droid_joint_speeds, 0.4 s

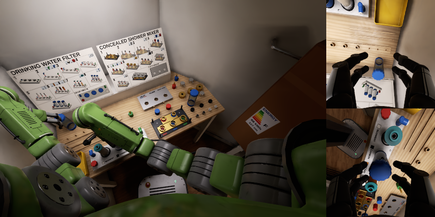R joints -58 26 13 73 122 146 136, 352 231 173, 0 0 -100, 72 69 0, 58, tips 19 -37 146, 18 37 146, -18 36 146, -18 -38 146. L joints 43 1 62 47 123 144 15, 425 519 216, 0 0 -100, -43 90 0, 58, tips 19 37 147, 18 -37 146, -18 -37 146, -18 37 147. Torso joints 838. Base. Camera 100 -4 849, 51 -6 -86, -12 -99 0

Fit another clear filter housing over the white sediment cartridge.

[0.00, 0.00, 0.03, -0.01, -0.04, 0.05, -0.04, 0.53, 0.000, 0.000, 0.000, 0.000, 0.000, 0.000, 0.000, 0.000, 0.000, 0.000, 0.003, -0.001, -0.04, 0.29, -0.29, -0.05, 0.07, -0.09, 0.31, 0.54, 0.000, 0.000, 0.000, 0.000, 0.000, 0.000, 0.000, 0.000, 0.000, 0.000, 0.000, 0.000, 0.000, 0.000, 0.000, 0.000]
